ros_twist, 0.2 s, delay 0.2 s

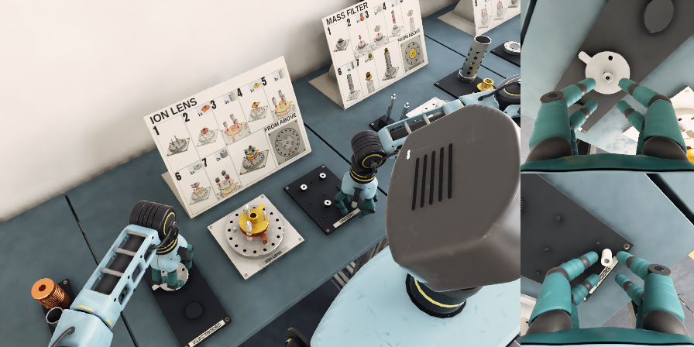R 367 -251 29, 0 0 -100, -82 -57 0, 24, tips 18 -20 131, 19 20 131, -19 19 131, -19 -20 131. L 466 221 57, 0 0 -100, 62 -78 0, 30, tips 19 23 131, 19 -23 131, -19 -23 131, -19 22 131. Base. Camera 11 264 892, 54 -34 -77, -57 -82 -4

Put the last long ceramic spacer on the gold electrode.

right_twist: {linear: {x: -0.002, y: 0.007, z: 0.002}, angular: {x: 0.00, y: 0.00, z: 0.00}}
right_gripper: {position: 0.014}
right_thumb: {thumb_x: 0.000, thumb_y: 0.030, thumb_z: 0.000}
right_index: {index_x: 0.000, index_y: -0.028, index_z: -0.001}
right_middle: {middle_x: 0.000, middle_y: -0.018, middle_z: 0.001}
right_ring: {ring_x: 0.000, ring_y: 0.026, ring_z: 0.000}
left_twist: {linear: {x: 0.000, y: 0.000, z: 0.000}, angular: {x: 0.00, y: 0.00, z: 0.00}}
left_gripper: {position: 0.030}
left_thumb: {thumb_x: 0.000, thumb_y: 0.000, thumb_z: 0.000}
left_index: {index_x: 0.000, index_y: 0.000, index_z: 0.000}
left_middle: {middle_x: 0.000, middle_y: 0.000, middle_z: 0.000}
left_ring: {ring_x: 0.000, ring_y: 0.000, ring_z: 0.000}
cmd_vel: {linear: {x: 0.000, y: 0.000}, angular: {z: 0.00}}
